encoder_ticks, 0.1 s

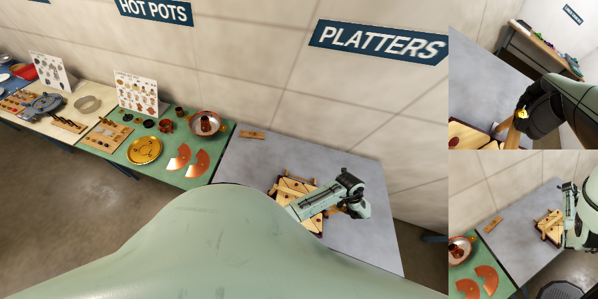R joints 66 21 87 -29 -84 49, 244 -591 999, 0 0 -100, -48 -88 0, 17, tips 20 39 148, 31 74 150, 8 74 149, -14 52 67. Torso joints 808. Base. Camera 100 -2 1775, 53 -1 -84, -1 -100 0
2804,2286,3043,1721,1089,2605,17,20,39,148,31,74,150,8,74,149,-14,52,67,808,0,0,2048

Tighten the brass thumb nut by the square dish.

2786,2312,3002,1674,1038,2721,2,23,69,136,28,59,144,7,59,142,-14,52,67,808,0,0,2048
